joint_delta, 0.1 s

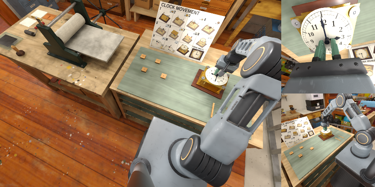R joints 8 44 84 0 53 -1, 584 -72 123, -1 0 -100, 12 99 0, 19. Torso joints 522. Base. Camera -3 191 729, 40 17 -90, 39 -92 0

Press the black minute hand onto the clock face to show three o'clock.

R500500500501499500508 B500500500
